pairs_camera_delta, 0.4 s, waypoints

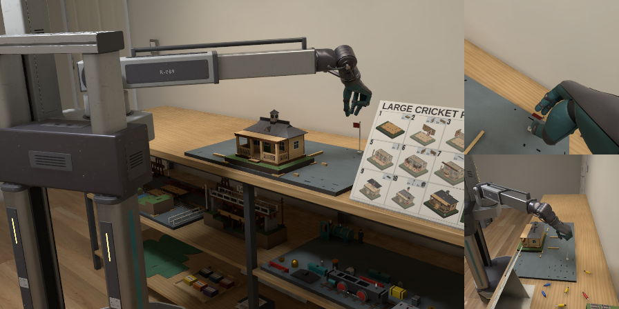R 417 -150 1842, -8 92 38, 75 -19 63, 19, tips 15 30 122, 23 63 123, 6 65 123, -9 31 78, -19 32 70. Base. Camera 550, -5 -96 -27

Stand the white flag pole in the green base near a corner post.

position x=+20 y=+13 z=+17 rotation rx=+2.2 ry=-0.6 rz=+0.1 grip=-5 thumb thumb_x=+0 thumb_y=+4 thumb_z=+0 index index_x=+0 index_y=-1 index_z=+0 middle middle_x=+0 middle_y=-3 middle_z=+0 ring ring_x=+0 ring_y=-1 ring_z=-1 little little_x=+1 little_y=+0 little_z=-1
